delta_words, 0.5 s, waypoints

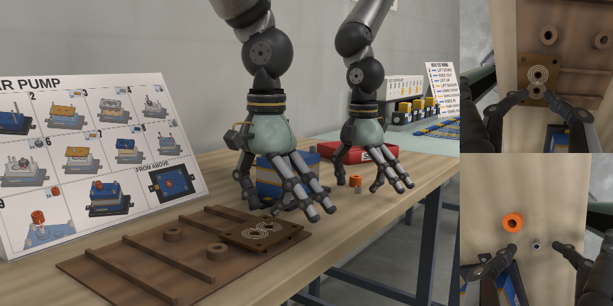R 284 261 883, 0 100 0, 70 0 -71, 59, tips 0 -42 145, 23 103 129, 0 34 147, -23 103 129. L 54 220 629, -1 100 0, -74 0 67, 23, tips 0 21 145, 23 -103 129, 0 -20 146, -23 -103 129. Base. Camera 287, 0 21 98, 100 1 0

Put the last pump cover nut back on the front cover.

R right 1 down 5 close 31t500516500i500500500m500486500r500500500 L close 1t500500500i500500500m500500500r500499500 B500500500
